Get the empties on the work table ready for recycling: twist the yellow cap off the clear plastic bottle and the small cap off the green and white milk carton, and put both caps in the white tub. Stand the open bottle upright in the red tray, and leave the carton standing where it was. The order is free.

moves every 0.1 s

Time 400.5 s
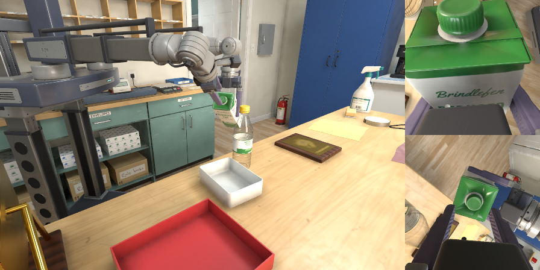C522 R512541426530559575501422562047e471503393 L521566450497600492407500538068e502503469

hold
R501501505499500500500 L498498498499500500500
R503504509497500500500 L497498495498500501500
R504506513496499500500 L496497492496500502500
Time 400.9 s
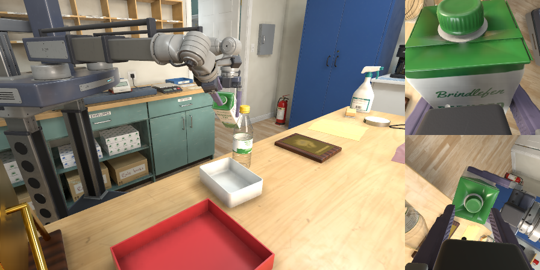C522 R512542428530561573501423564047e472503395 L521566448496599490407500538068e502503468

R504506512496499501500 L496497492496500502500
R503506509496499501500 L496497493496500501500
R501504506 L497497495
R500502504498500500500 L498498498499500500500
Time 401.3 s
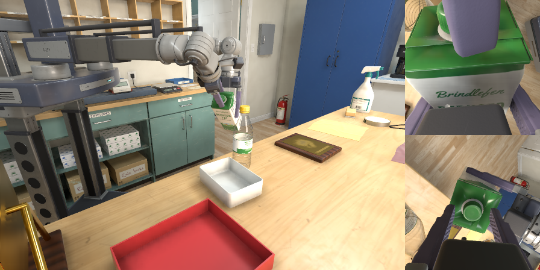C522 R514544431528565571501426567047e474503399 L520565446494599485407500538068e502503468

hold
L499498500
R499498501500500500460
R499498501500500500460 L499498501
R499498501500500500460
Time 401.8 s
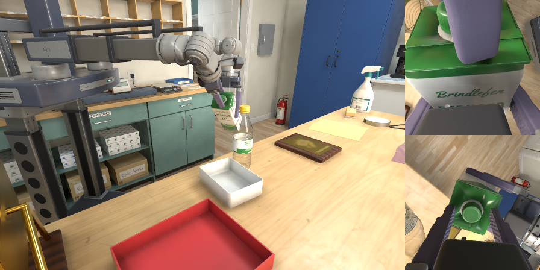C522 R514544431528565570501427568047e474503400 L520565445494599485407500538068e502503468

hold
R499498501500500499460
R499498501500500499465
L499498501500500500500
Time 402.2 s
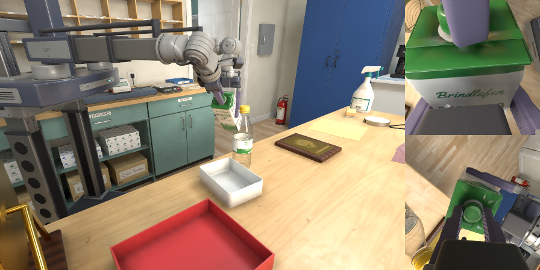C522 R514544431529565570501427568026e474503400 L520565445494599485407500538068e502503468

hold
R499499501500498499500
R499499501496491490500
R499499501492481480500
R499498501488471468500
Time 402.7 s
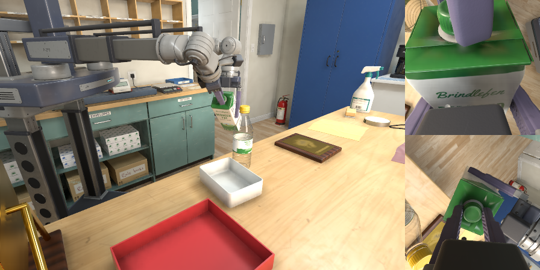C522 R514544431528565570486431570026e474503400 L520565445495599485407501537068e502503468

R499499501485463460500
R499499501483460457500
R499499501483459455500
R499499501483460456500
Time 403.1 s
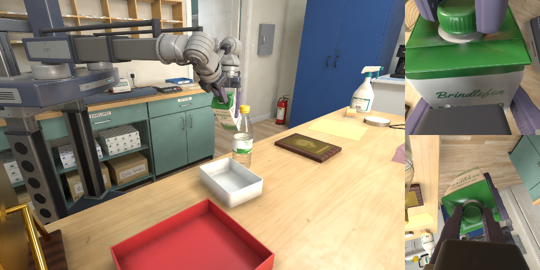C522 R514544431528565570424471558026e474503400 L520565445494599486407500538068e502503468

R499499501483460456500
R499499501483459456500
R499499501483459456500
R499499502483459456500
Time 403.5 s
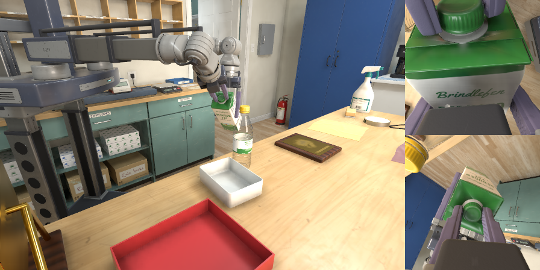C522 R514544431528565570404524516026e474503400 L520565445494599486407500538068e502503468

R499499502483460456500
R500498502483459456500
R500498502483459456500
R500499502483459456500
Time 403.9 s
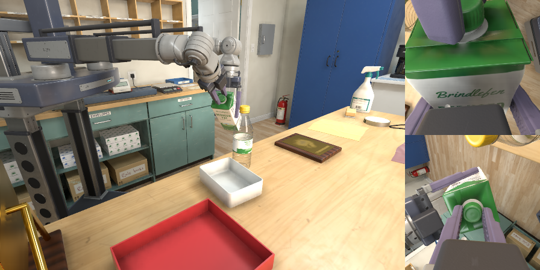C522 R514544431528565570447572455026e474503400 L520565446494599486407500537068e502503468

R499499502483459455500
R499498502483459455500
R499499502483459456500
R500499502483460456500
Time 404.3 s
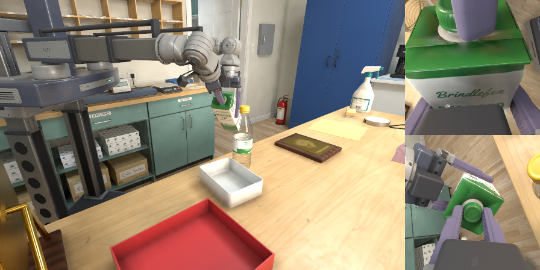C522 R514544431529565570523566429026e474503400 L520565446494599486407500537068e502503468

R500499502483459456500
R499499503483459456500
R499499503483459456500
R499499503483459456500
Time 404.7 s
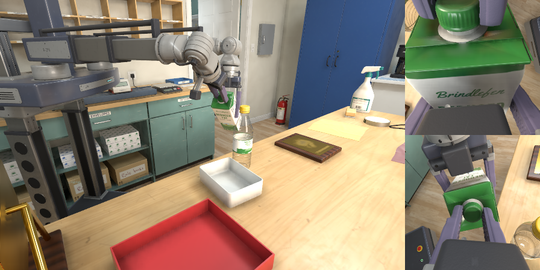C522 R514544431529565570584519448026e474503400 L520565446494599485407500537068e502503468

R499499503482459455500
R499499503482459456500
R499499503482459456500
R500499503483459456500
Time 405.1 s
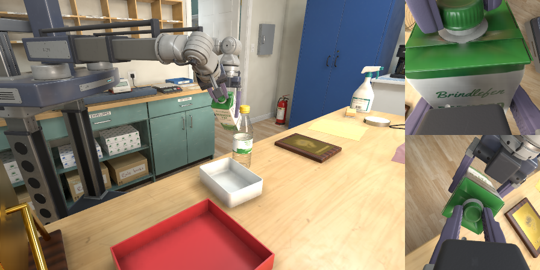C522 R514544431529565570591459501026e474503400 L520565446494599485407500538068e502503468

R500499502484461458500 L499498500
R499497500490474471500 L500499502501500500500
R497495498497488486500 L501499506502500499500
R496492494503498496500 L503500510504500498500
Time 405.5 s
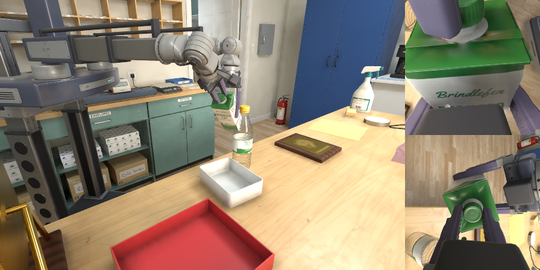C522 R514544430529564571561430538026e474503399 L520565446494599486407500538068e502503468

R495490493505501499500 L503500512505500498500
R497492495 L502499508
R498496498502500500500
hold
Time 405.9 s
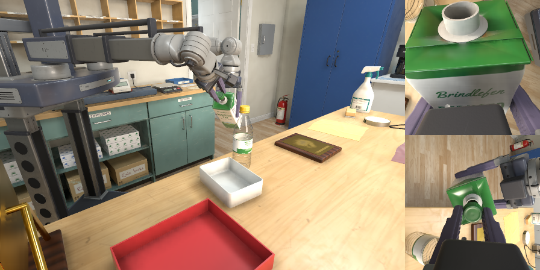C522 R512541428530561574561428534026e472503395 L521566449496599490407499538068e502503468

R499498501
hold
hold
R495504495499504504500 L498497503498498503500
R491511487496510511500 L497496504495496507500
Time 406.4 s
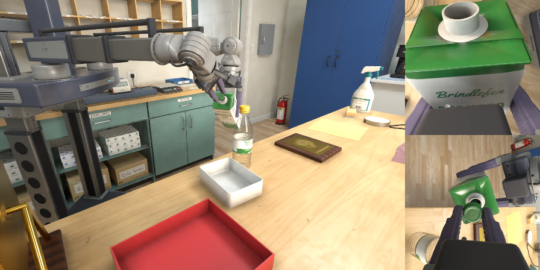C522 R512542427530562573564431533026e472503395 L521566449493599489407498536068e503503469

R485523473493519520500 L498492503489493513500
R482532462489527529500 L501485498484491517500
R485537455486533533500 L510478491477490517500
R492536454483535534500 L520470482472490512500
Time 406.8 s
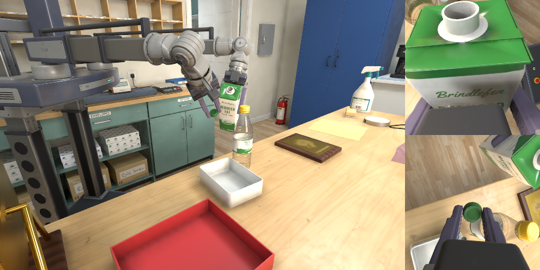C522 R506554412526581553592463512026e469503394 L523560447476590465405486527068e513503479

R501534454481537532500 L532464477468489506500
R509528454479537530500 L541458476467488501500
R516522454477537525500 L549455480468486497500
R520514456476535521500 L550454485470485495500
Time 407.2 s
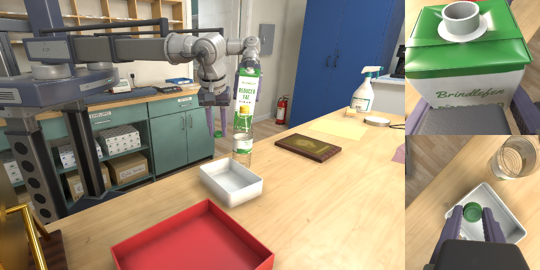C522 R510565394509598519595498469026e480503395 L539545438484567427402494516068e524503492

R518507465479529514500 L542461491477487495500
R514502477485519509500 L529472497485491496500
R507499489491510504500 L515484499492495498500
hold
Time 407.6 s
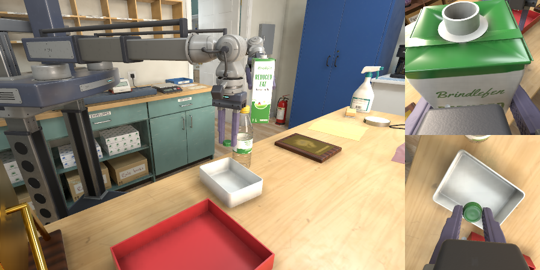C522 R515566386500600501585501448026e492503397 L549537436494553415400500506068e529503498

R499498500 L500496501
hold
hold
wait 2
R499502501e500504500 L498502501e500504500
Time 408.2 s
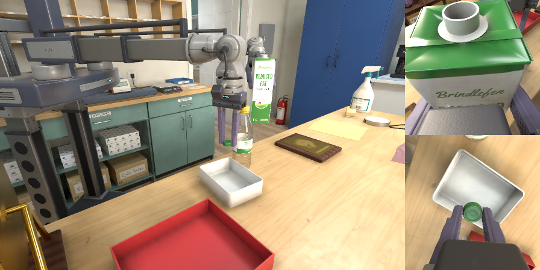C522 R515566386500600500585500447026e492503398 L549536436495552415400500506068e529503498

R499508501e500510500 L498508501e500510500
R499517501e500518500 L499516501e500518500
R499524501e500523500 L499523501e501523499
R499530501e500526500 L499529501e501526498
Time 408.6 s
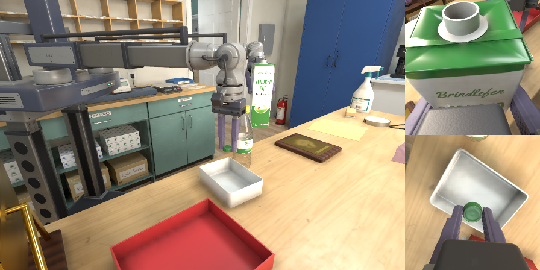C522 R515571386500600500585500447026e492509398 L549541436495552415400500506068e529509498

R499530501e500526500 L499529501e500526498
R499529501e500525500 L499528501e500525498
R499530501e500525500 L499527501e500525499
R499530501e500525500 L499526501e500525499
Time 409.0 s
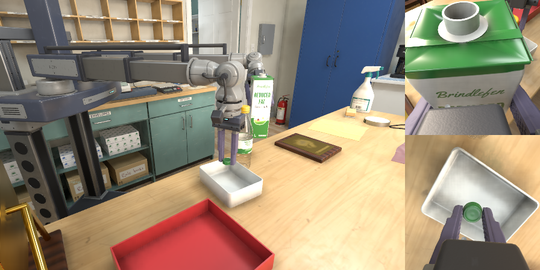C522 R515581386500600500585500447026e492519398 L549552436495553416400500506068e529519498

R499529501e500525500 L499525501e500525500
R499529501e500525500 L499525501e500525500
R499530501e500525499 L499526501e500525500
R499528501e500525499 L499524501e500525501
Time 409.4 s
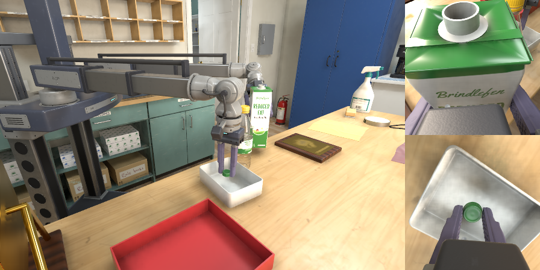C522 R515592386500600500585500447026e492529398 L549563436495553416400500506068e529529498

R499522501e500524499 L498519501e500524502
R499514500e500516499 L498511501e500516502
hold
hold
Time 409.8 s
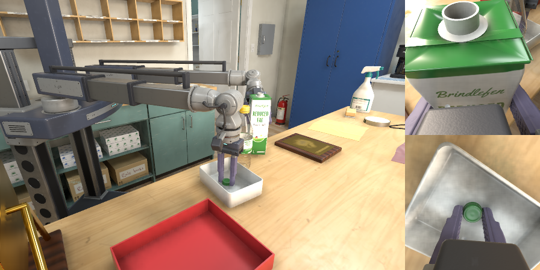C522 R515599386500600500585500447026e492536397 L549569436495552415400500506068e528536498

R499498501
hold
hold
R499498501500500500521 L499498501500500500514
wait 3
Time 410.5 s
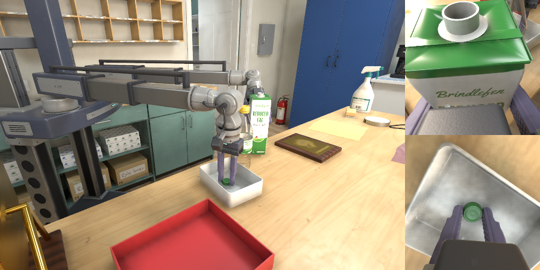C522 R515599386500600500585500447029e492536398 L549569436495552415400499506068e529536498

hold
hold
hold
hold
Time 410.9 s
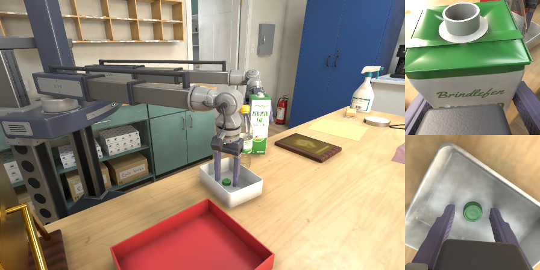C522 R515599386500600500585500447047e492536398 L549569436495552415400500506080e529536498

L500499506
L500499515
L501498527
L501498539
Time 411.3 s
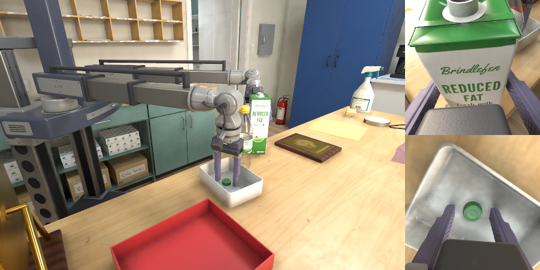C522 R515599386500600500585500447047e492536398 L550569443495552415400499506080e529536502

L501498541
L501498536
L500498523
L500499512
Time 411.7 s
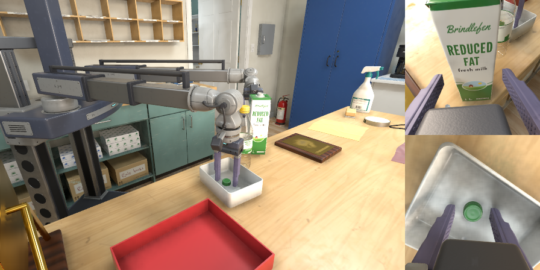C522 R515599386500600500585500447047e492536397 L550569455495552415400500506080e529536514

hold
L499499501
hold
R500499500501500499500 L499498500500500500472
R500498500503501497500
R502498500507503493500
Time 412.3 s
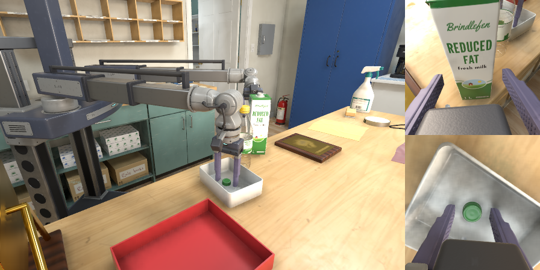C522 R515599386501600502585500447047e492536397 L550569455495552415400499506080e529536515

R504494499514506488500 L499498501
R507489497521509482500 L499499501500500499500
R509481493524511478500 L498499501
R509472491524512477500 L497499502500501498500
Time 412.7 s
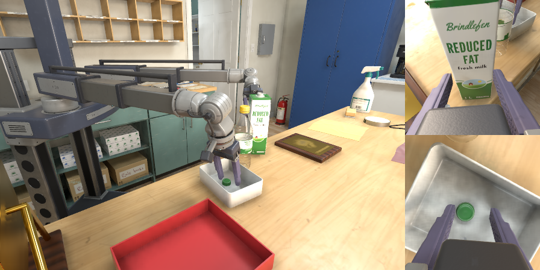C522 R517596385523595523579496438047e482536384 L550569455495552415400500506052e529536515

R507466490523512477500 L492499505501503495500
R504464491520510479500 L485501509501505491500
R501469498516507484500 L472503512501510484500
R498474505513504488533 L461504512502515477500
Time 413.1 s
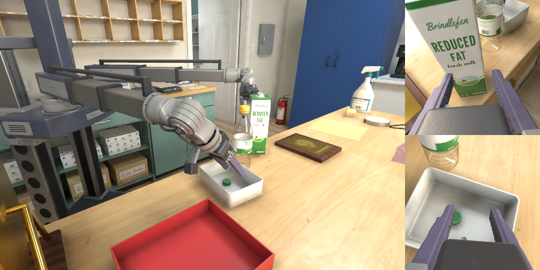C522 R520584381550576541568495427047e469536372 L545570458495554416401511513052e524536517

R495481513509502492500 L450504505501521471500
R492485518507500495500 L443503494500525467500
R492489521506498497500 L441501478498528467500
R492491521505498497500 L443500465497530468500
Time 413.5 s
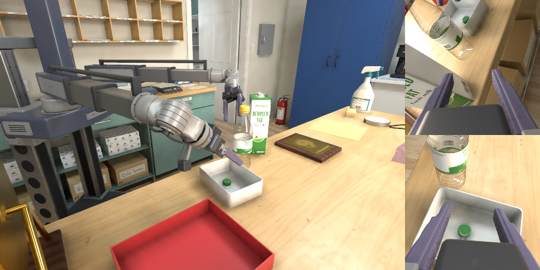C522 R517578387556567548567497426062e463536373 L525571456492556418422548540052e506536515

R493492519504498498500 L448501454497531470500
R493492519504498498500 L452502449497531471500
R493492517504498498500 L456503446497530472500
R493492516503498498500 L461504449498528475500
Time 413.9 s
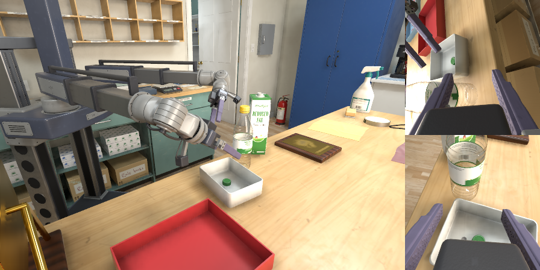C522 R515576394557563553569499428080e460536377 L506572437481558421468573561052e495536497

R495494512 L470504460498522481500
R497495508502499499500 L479503474499515487500
R498497504 L489501488499508493500
R499498502
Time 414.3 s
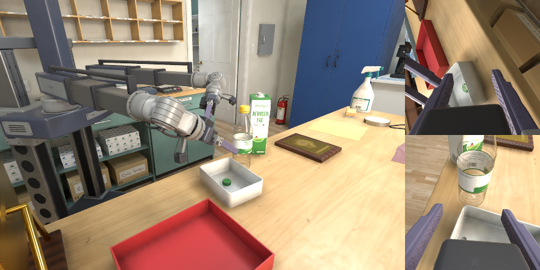C522 R514574397557561556570500429080e459536379 L497574425475561425497577564052e490536485

hold
hold
hold
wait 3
R506499508
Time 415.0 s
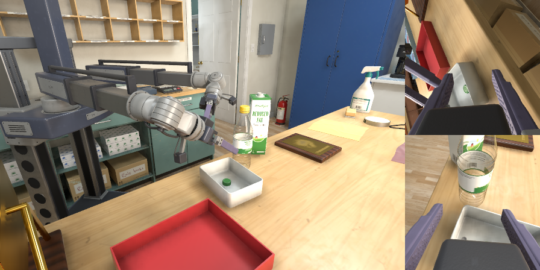C522 R514574397557561556570500429080e459536379 L497574425475561425497577563052e490536485

R514499515 L500499500
R523499524
R528498528
R529498530
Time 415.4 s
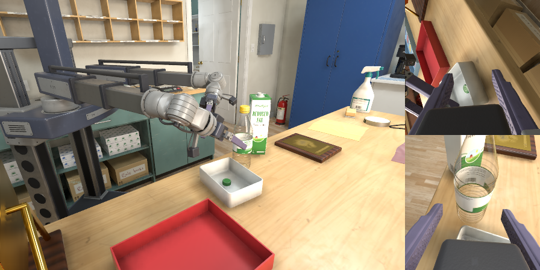C522 R523574406557561556570500429080e466536385 L497574425475561425497577563052e490536485

R529498530
R525499527
R521499522
R514498515
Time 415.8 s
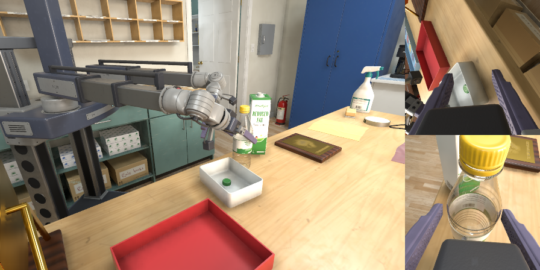C522 R531574415557561556570500429080e475536393 L497574425475561425497577563052e490536484

R508498509
R503498505
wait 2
R499499501500500500494
hold
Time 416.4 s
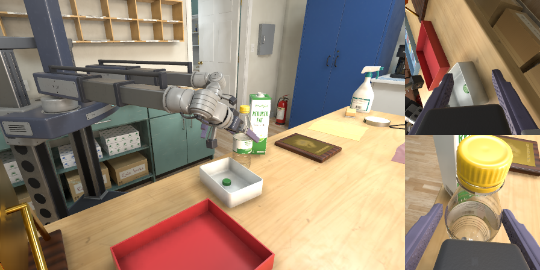C522 R534574417557561556570500429080e477536395 L497574425475561425497577563052e490536485

hold
hold
R500499501500500500494
hold
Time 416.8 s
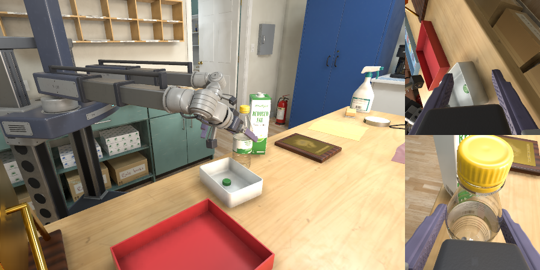C522 R534574417557561556570500429068e477536395 L497574425475561425497577563052e490536485

R500498501500500500494
R499498500
R499498500500500499494
hold
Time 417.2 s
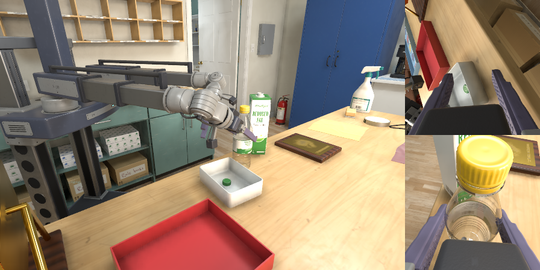C522 R534574417557561556570500429062e477536395 L497574425475561425497577563052e490536485

R499499501500500500494
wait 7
R500497501 L500497501
R500492501e500494500 L500492501e500494501
R500484501e500486500 L499484501e500486501
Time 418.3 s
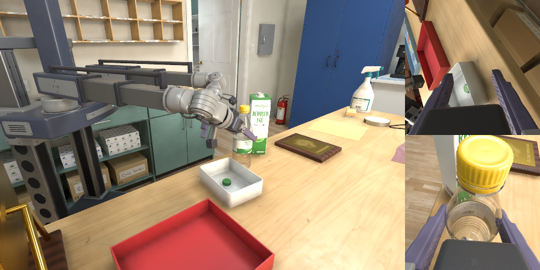C522 R534574417557561556570500429061e477535395 L497574425475561424497577563052e491535485

R499475501e499478500 L499476501e500478501
R499469501e498475499 L499470501e500475502
R499466501e497475498 L499467501e501475503
R499467501e498475498 L499467501e500475503
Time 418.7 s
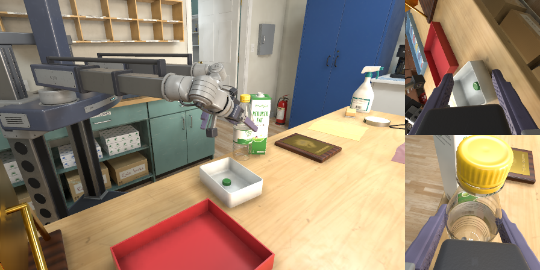C522 R534565417557560556570500429061e476526395 L497565425475560424497578563052e491526485

R499468501e499475499 L499468501e500475502
R499470501e499475500 L500470501e501475501
R500470501e500475500 L500470501e500475500
R500471501e500475500 L499471501e500475500
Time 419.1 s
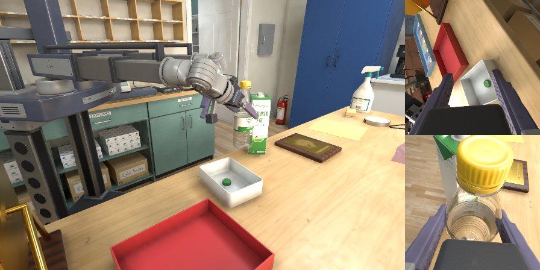C522 R534553417558559557570500429061e476516395 L497553425475559423497579562052e491516485

R499471501e500475500 L499471501e500475500
R499471501e499475500 L499471501e500475500
R499474501e500475501 L499474501e500475499
R500481501e502479501 L499481501e499479498
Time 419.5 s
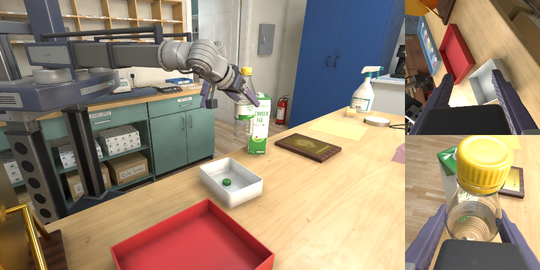C522 R534544417557560556570500429061e476506395 L497544425475560424497578562052e491506485

R499489501
hold
hold
hold
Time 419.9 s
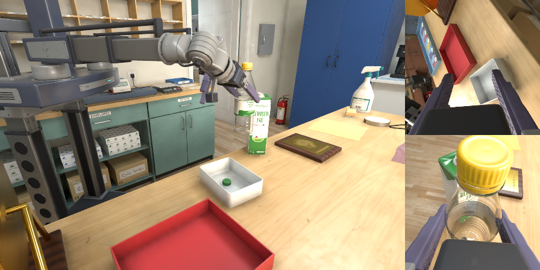C522 R534542417557560556570500429061e477503395 L497542425475561425497577563052e490503485

hold
R493501495497500500500 L500498499
R486506487494501501500 L501498497
R472513474489501502500 L502498494500501500500
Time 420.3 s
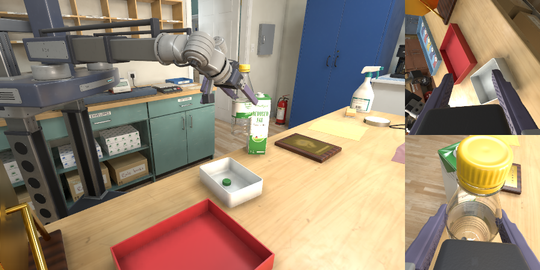C522 R531543414557563553569497428061e474503394 L497542424475561425497577563052e491503484

R460518465485501503500 L503498491
R451523457482500505500 L505498488500501500500
R448525456480499507500 L505498486500501500500
R450527456478497511500 L506498484500502500500
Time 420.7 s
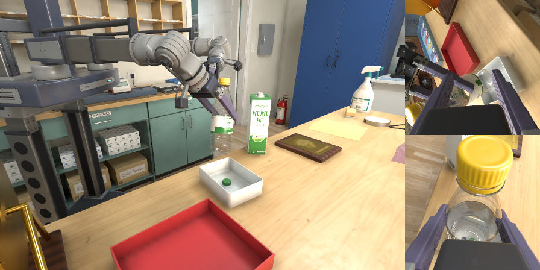C522 R512552398552578536571485431061e461503390 L499542419474561425498577563052e494503480

R452528459477494514500 L507499482500502500500
R459529464477489518500 L508499480500502500500
R465527471477486522500 L507499478500502500500
R476522479478484525500 L507499478499502500500
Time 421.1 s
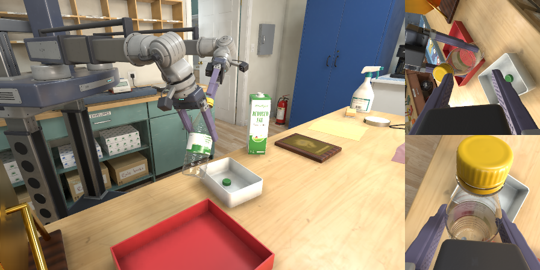C522 R497563384527595516583486446061e459503389 L502542411471561426500577563052e498503472

R485514487480484525500 L507498479500502500500
R493506493485487521500 L505498484500502500500
R498501498490491515500 L503498490
R499499500495495508500 L500498496
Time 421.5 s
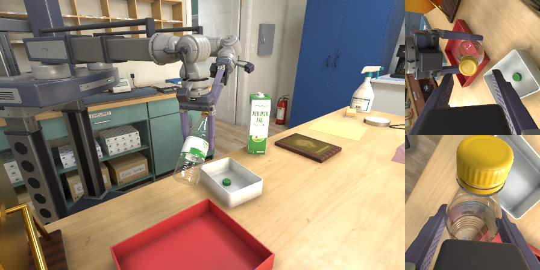C522 R494566381503600502592498461061e471503394 L504542405470561427501577564052e502503465

hold
hold
hold
R502499504502500499500 L498501497501501498500
R503499507503500498500 L497504493502501497500
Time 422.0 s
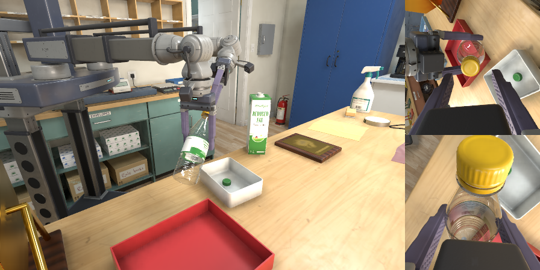C522 R494566381500600500593500462061e473503395 L504542405470561427501577564052e502503464

R503498510504500498500 L496506490503501497500
R503498510504500498500 L496506491503501497500
R503498510504500499500 L497505493503501497500
R502498507503500499500 L497504496502501497500
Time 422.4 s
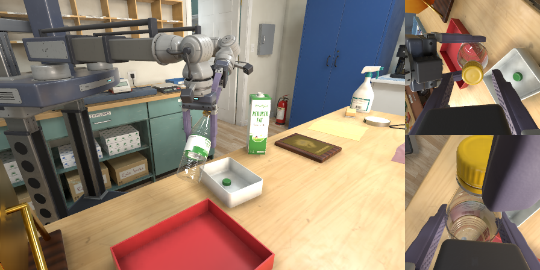C522 R496566385502600506593500462061e473503395 L503545401472565430506574567052e500503459

R501498505
hold
L500499502500500500500
L500499501500500500460
